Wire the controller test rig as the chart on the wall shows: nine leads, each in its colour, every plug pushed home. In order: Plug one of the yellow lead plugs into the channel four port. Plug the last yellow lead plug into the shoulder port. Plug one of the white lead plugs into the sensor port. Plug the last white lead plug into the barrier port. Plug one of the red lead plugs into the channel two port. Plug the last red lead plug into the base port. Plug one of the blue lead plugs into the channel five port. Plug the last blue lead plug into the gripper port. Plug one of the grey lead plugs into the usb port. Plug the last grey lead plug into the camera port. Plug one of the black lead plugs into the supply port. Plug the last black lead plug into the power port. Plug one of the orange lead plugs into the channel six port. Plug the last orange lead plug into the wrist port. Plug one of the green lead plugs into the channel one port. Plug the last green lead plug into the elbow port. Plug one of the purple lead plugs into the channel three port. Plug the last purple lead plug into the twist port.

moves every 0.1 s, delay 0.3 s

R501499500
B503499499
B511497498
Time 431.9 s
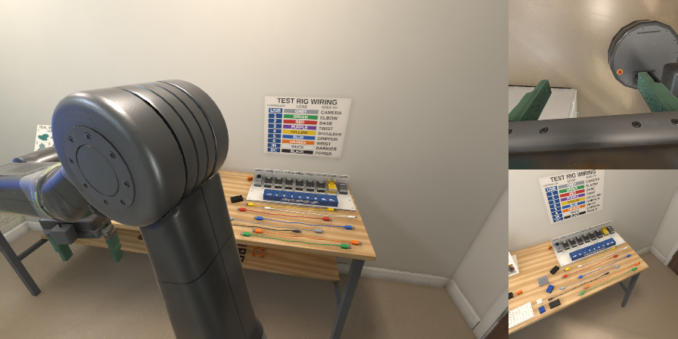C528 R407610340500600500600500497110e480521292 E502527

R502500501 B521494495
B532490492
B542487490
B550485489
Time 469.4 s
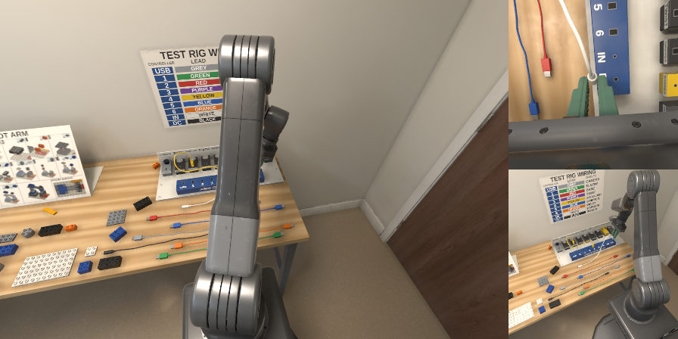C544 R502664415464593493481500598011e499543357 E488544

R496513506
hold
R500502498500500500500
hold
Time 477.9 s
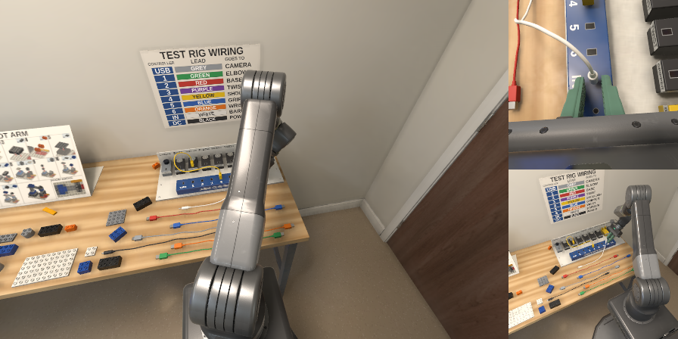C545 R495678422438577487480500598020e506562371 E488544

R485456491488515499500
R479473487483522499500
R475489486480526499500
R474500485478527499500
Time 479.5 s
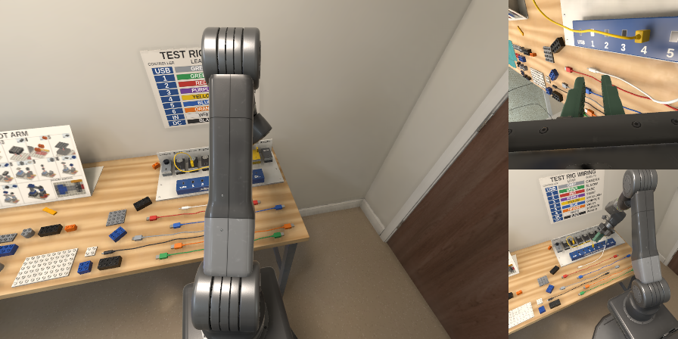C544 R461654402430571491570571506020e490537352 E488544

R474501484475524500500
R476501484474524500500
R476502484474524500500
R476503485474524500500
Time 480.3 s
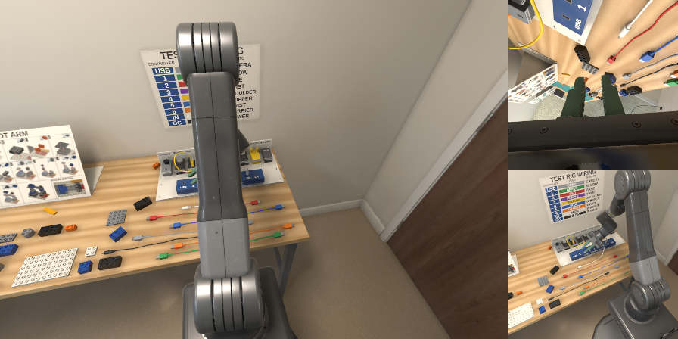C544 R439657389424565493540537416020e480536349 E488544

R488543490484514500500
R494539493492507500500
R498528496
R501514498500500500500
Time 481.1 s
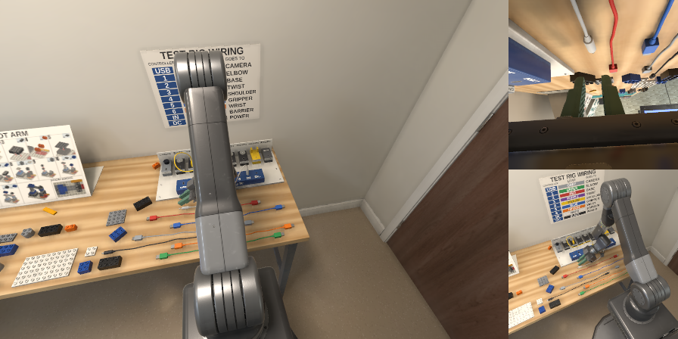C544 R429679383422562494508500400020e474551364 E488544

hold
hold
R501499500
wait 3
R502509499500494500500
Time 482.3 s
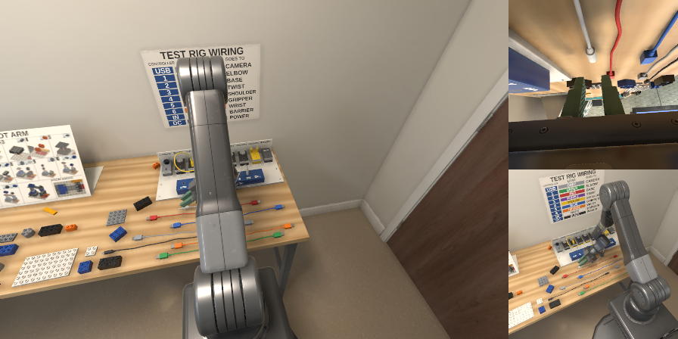C544 R430683383423562487516500401020e473555367 E488544

R500505499
hold
hold
hold
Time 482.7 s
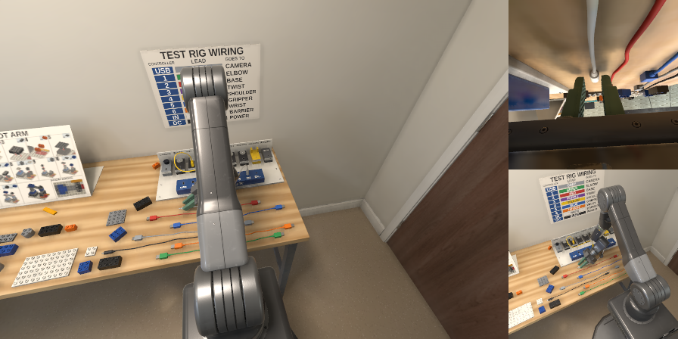C544 R430689383423562484520500402020e473561371 E488544

R500499497500501500500
R500500496500502500480
hold
hold
hold
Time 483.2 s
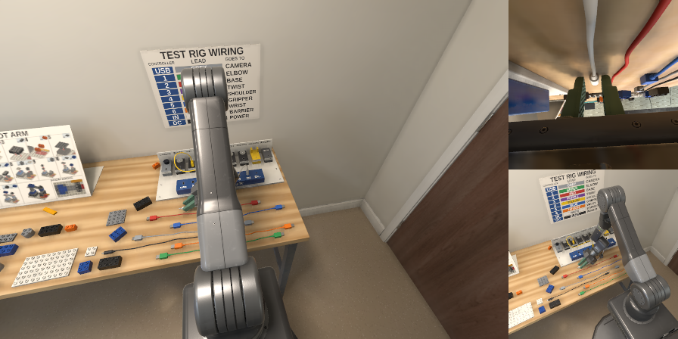C544 R430689383423562485519500402020e473561371 E488544

hold
hold
R500486499
R500471499
R501457498
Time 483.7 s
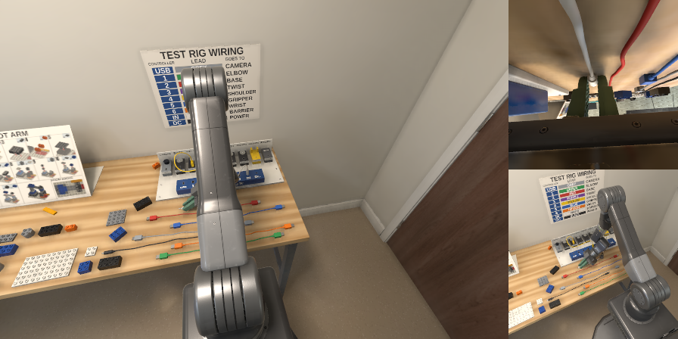C544 R430689383423562485518500402011e473561371 E488544

R501449499
R502445502
R504447505501500498500
R514451513502500492500
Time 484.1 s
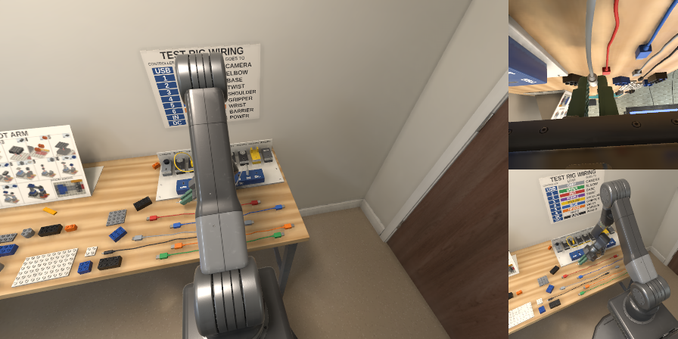C544 R430676382423562486518500402011e474552364 E488544

R524457521503499486500
R535469530504500479500
R541482538505500474500
R543490542505500472500
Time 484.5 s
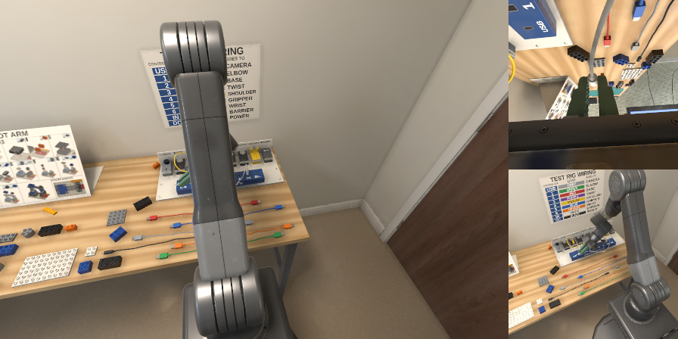C544 R436652388430571487519500402011e477532344 E488544

R543494543506500471500
R544494542507500471500
R544492541507500471500
R545492541506500471500
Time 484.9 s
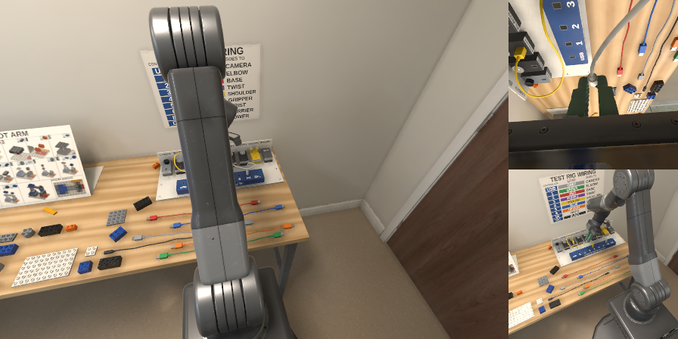C544 R452646403458590491519499402011e477529340 E488544

R545493542506500471500
R545495543506500471500
R546496544506499471500
R547498544506499470500
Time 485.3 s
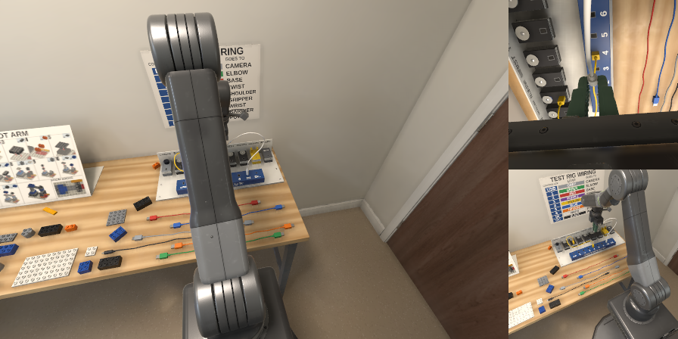C544 R473643423503600501519500402011e474533345 E488544

R547500543506499471500
R542510537505500474500
R535523529505500478500
R522538517503499485500
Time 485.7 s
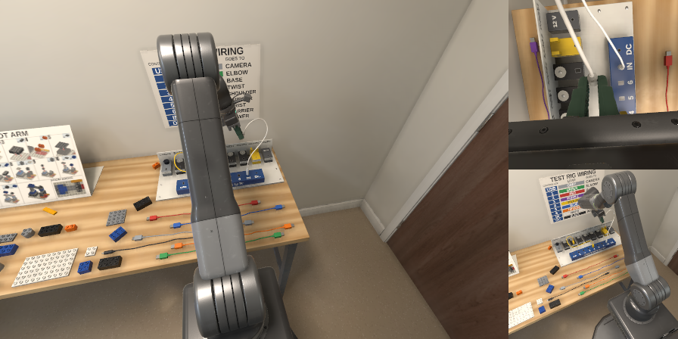C544 R493641442543590508519500402011e471544356 E488544

R510547507
R503551500500499498500
R501550497
R500539498
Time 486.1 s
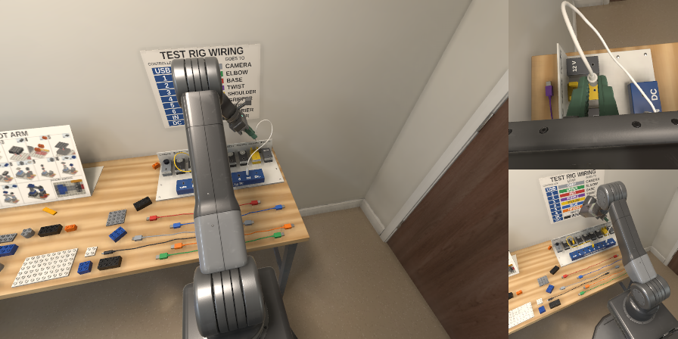C545 R502652450562578512519500402011e471554365 E488544

R500525499
R500511499
hold
R500500499
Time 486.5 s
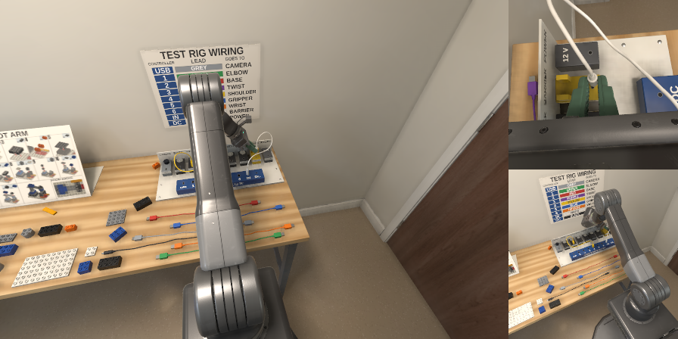C545 R503672450562577512519500402011e470566373 E488544

hold
hold
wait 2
R499501501
R499504502
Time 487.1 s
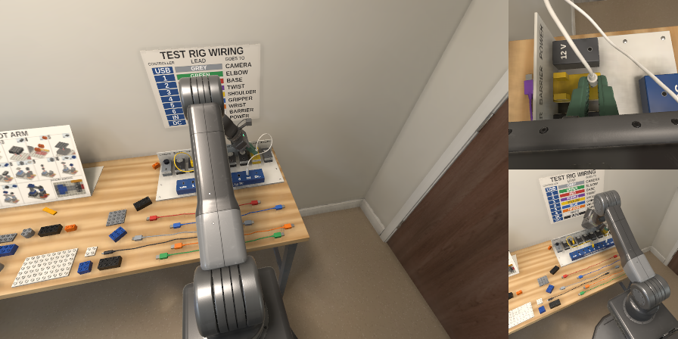C545 R503673450562577512520500402011e470567374 E488544

R499504502
R500503500501500500500
R500503500
R500505500
R500505501
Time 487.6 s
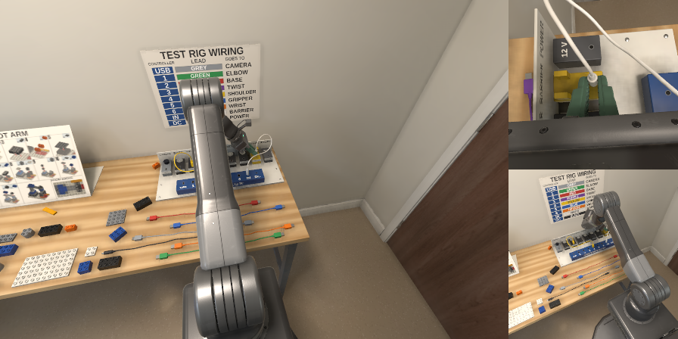C545 R502674451562577512520500402011e469569375 E488544

R500504500
R500504500
hold
hold
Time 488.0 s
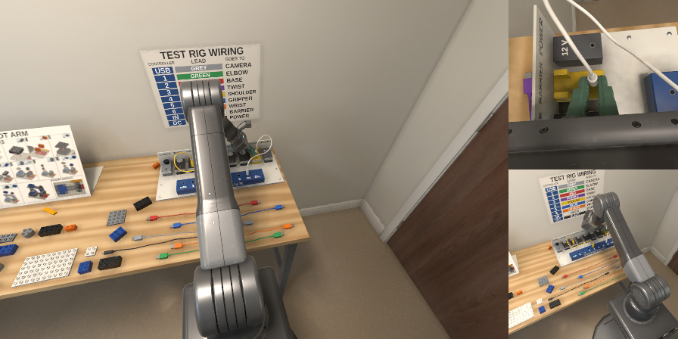C544 R502676452563577512519500402011e469570376 E488544

R501500500
R501497499
R501493499
R501490499
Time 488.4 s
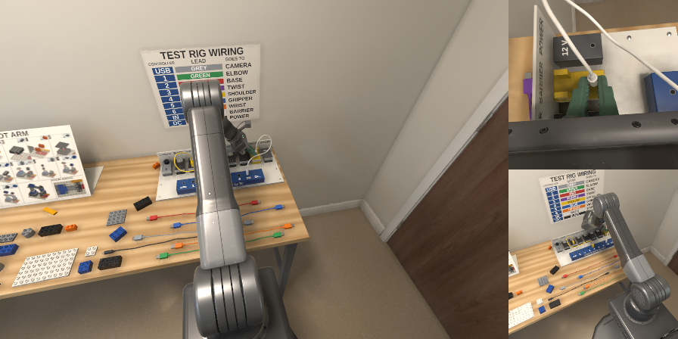C544 R502676452563577512519500402011e469571376 E488544

hold
R500497499
hold
hold
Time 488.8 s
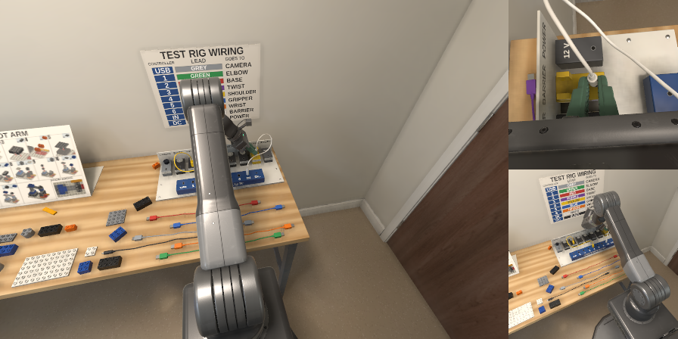C544 R503673451562577513520500402011e470568375 E488544

hold
R500502498
R500504498
R499506498
R499506498
R500505499
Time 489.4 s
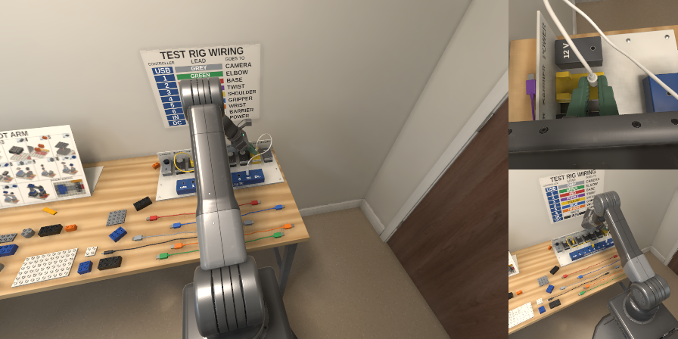C544 R503674451562577513520500402011e469568375 E488544

R500504499
R500504499
hold
hold
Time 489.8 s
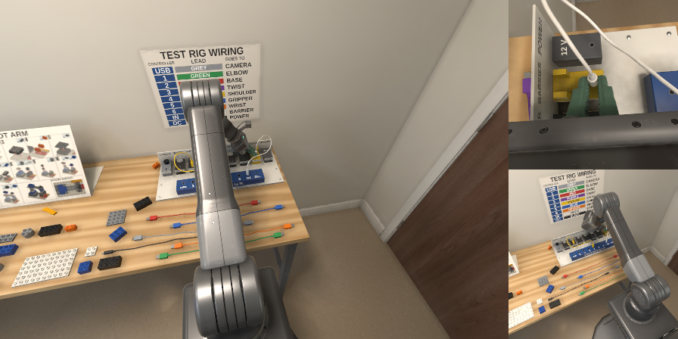C544 R502676451563577513519500402011e469570376 E488544

hold
R500505499
R500510499500500501500
R500512499499500502500
R501513499499500503500
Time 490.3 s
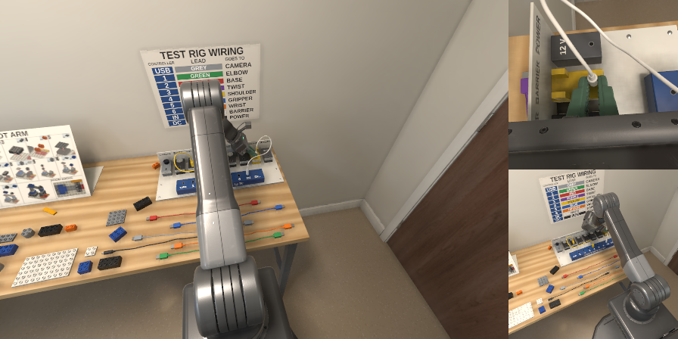C544 R502677451563577512519500402011e469571376 E488544

R501510499
R501509499
R500504499500500501500
R500500499500500500500
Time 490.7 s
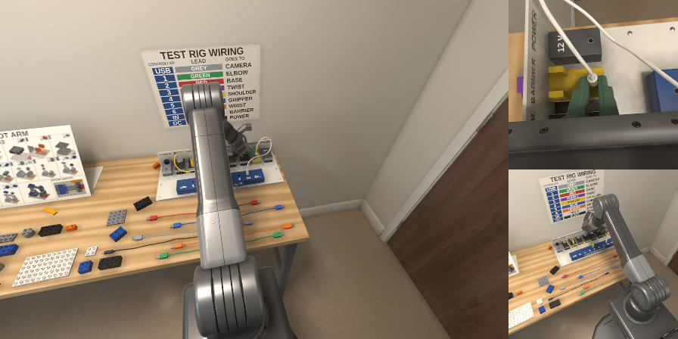C544 R503680452562578512519500402011e469573377 E488544

R500499499
hold
hold
R500499499500500500514
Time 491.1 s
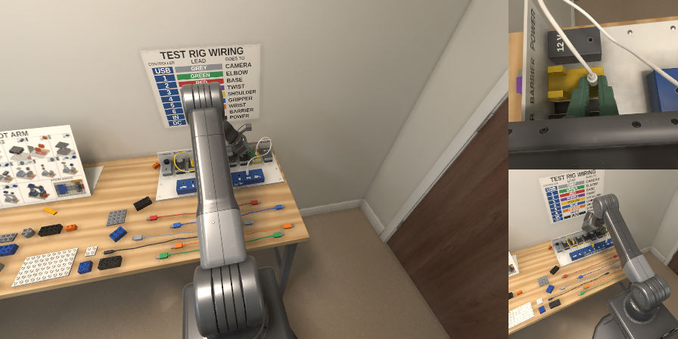C544 R503680451562577512519500402011e469572377 E488544

R500499499500500500509
hold
hold
hold
hold
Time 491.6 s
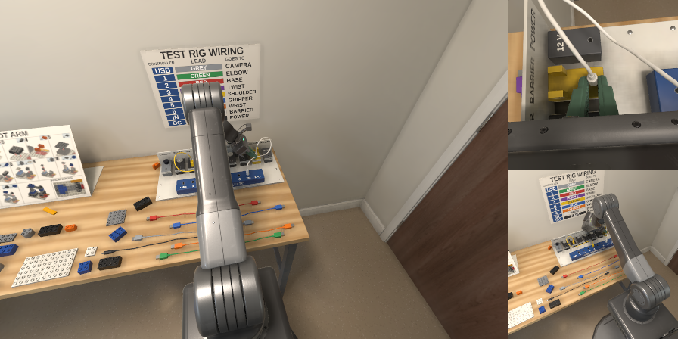C545 R503680451562578512519500402020e469572376 E488544

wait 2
R495487498
R489472497500500501500
R482456495499500507500
R478448494497500515500
R476443495495500524500
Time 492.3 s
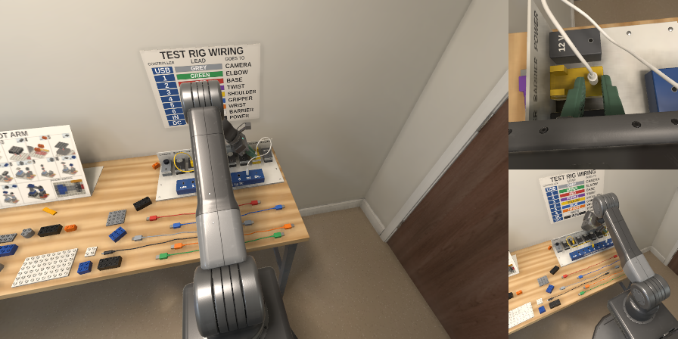C545 R501676450562578512519500402020e469571376 E488544

R474445494494500531505
R468452487493500533500
R461462478493500532500
R455482469495500526500
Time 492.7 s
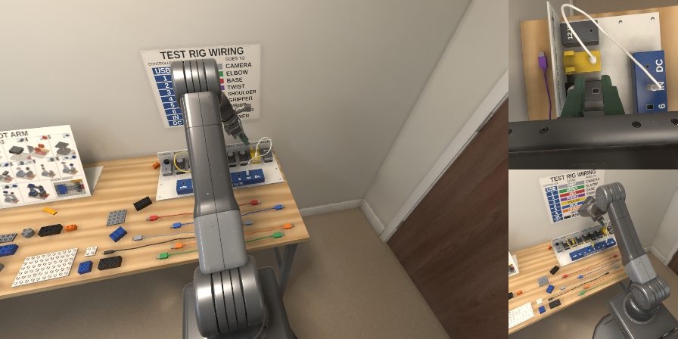C544 R490652448534594507519500402020e472551364 E488544

R454499463496500520500
R454508460496500517500
R456508459496501516500
R456509458497501516500
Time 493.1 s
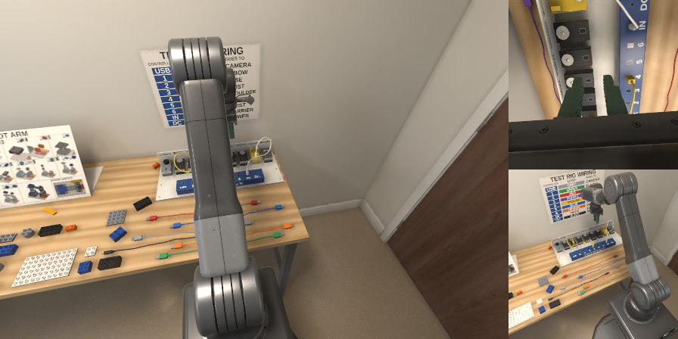C544 R472643437497600500520501402025e474541354 E488544

R456509457497500516500
R456510456497500516500
R456511457496501516500
R455510458496500516500
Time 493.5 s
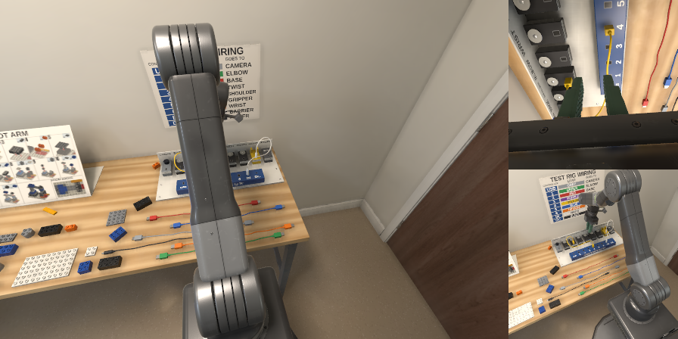C544 R456646422477597496519501402025e473536348 E488544

R454510458497500516500
R454511458497500516500
R454512458496500516500
R454510459496500516500
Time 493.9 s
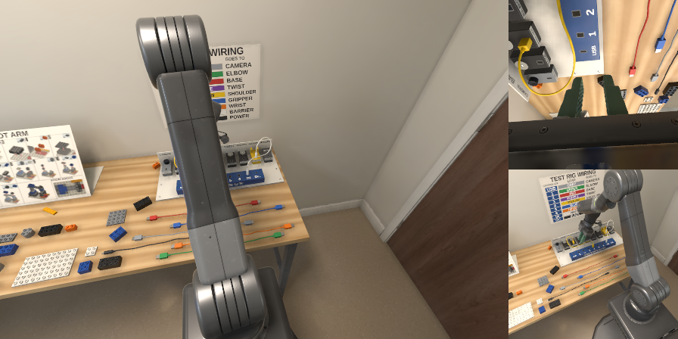C544 R434651402453588491519501402025e469532342 E488544

R455509460497501516500
R456514460497501515500
R459524462497500514500
R470540471498500511500
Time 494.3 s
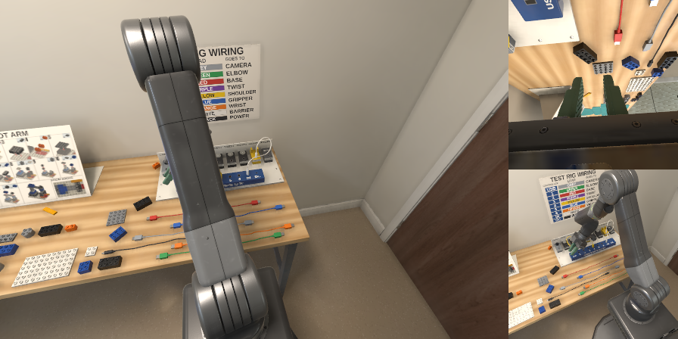C544 R416655387436576488518500402025e465532341 E488544

R483550482498500507500
R494544491
R499530495
R501514497500500501500
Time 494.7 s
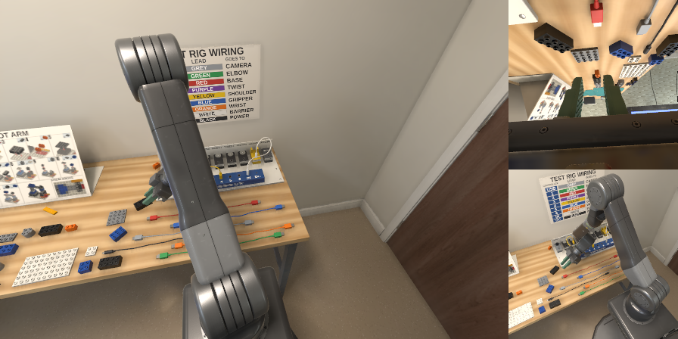C544 R401671373424563486518500402025e455544352 E488544

hold
hold
hold
R502509499
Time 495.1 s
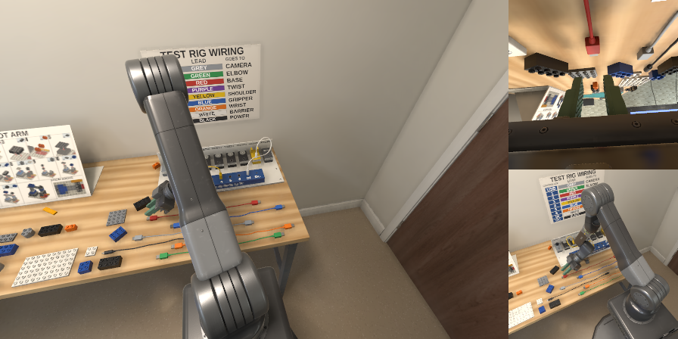C544 R400679371423562485518500402025e453551357 E488544

R504519498500499500500
R504520498
R502515498
R502510498
R502507499
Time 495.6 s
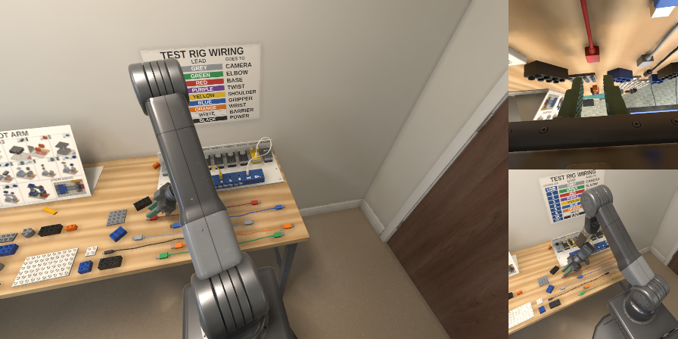C544 R401684371423562485519499402025e452556361 E488544

R501504499
hold
hold
R501499499501500500475
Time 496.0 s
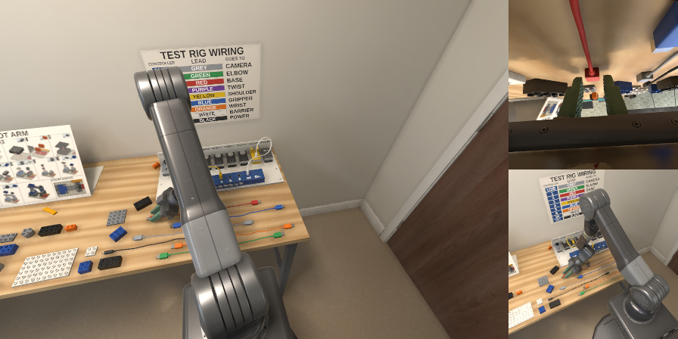C544 R402689371423562485519499402025e452559363 E488544

hold
R500499500500500500500
R500499500
hold
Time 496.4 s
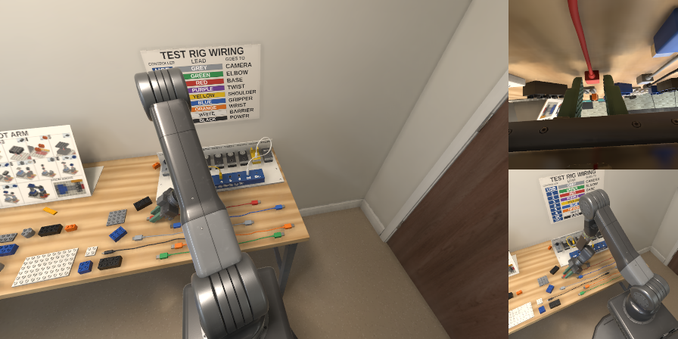C544 R402689371423562485519500402025e452559363 E488544

hold
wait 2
R501487500
R502474501500500499500
R508463505502500492500
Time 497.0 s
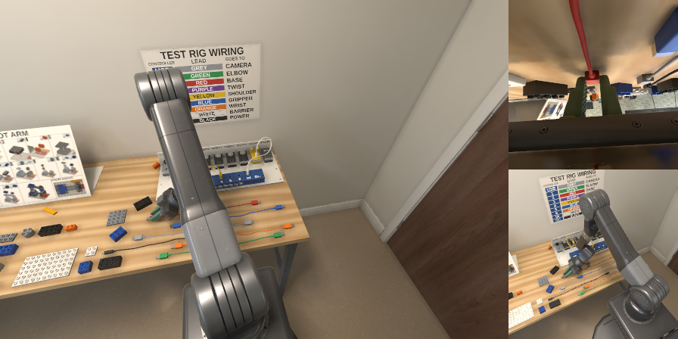C544 R401689371423562485519500402016e452559363 E488544

R515459509503500484500
R523466516505499476500
R529477523506500469500
R532485528507500466500
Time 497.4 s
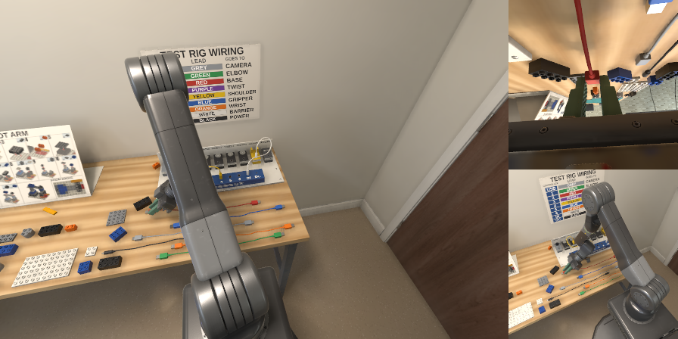C544 R405675373430570486519500402016e454544351 E488544

R533489529508500465500
R533492529508500465500
R532493530508500465500
R534494529508500464500
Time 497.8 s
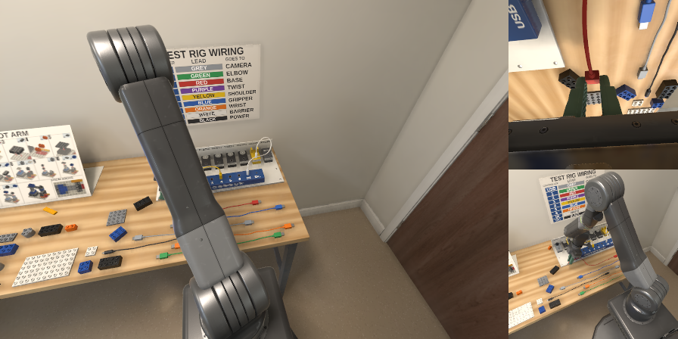C544 R416668382464593492520499402016e453535339 E488544

R536494527508500464500
R537494526508500465500
R536497527508500466500
R529509530507500470500
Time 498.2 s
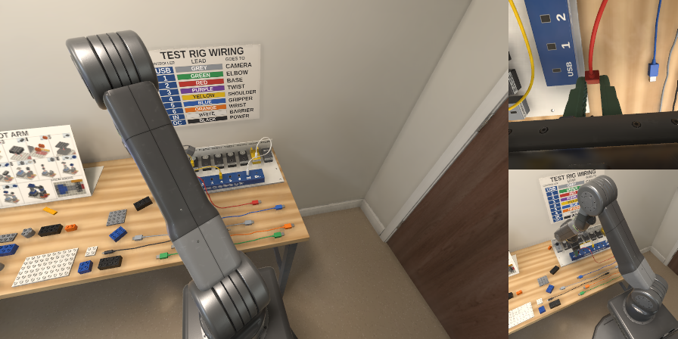C544 R430665395514599502519499402016e447537337 E488544

R520521531505499476500
R510523523503499486500
R502518513
R499509505501500499500
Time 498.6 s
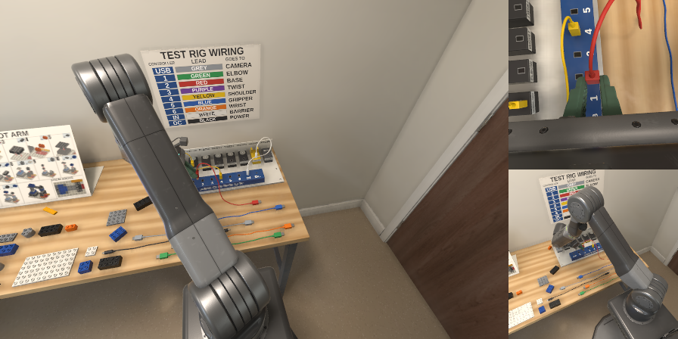C544 R444668409558580511519500402016e436552348 E488544

hold
hold
hold
hold
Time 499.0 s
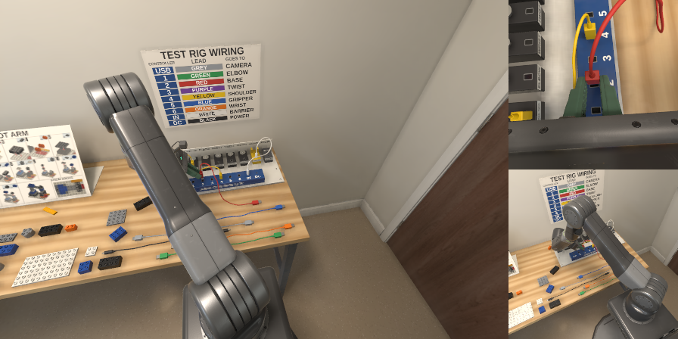C544 R444673412562577513519501402016e434558351 E488544

hold
R502500499
hold
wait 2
R501503499
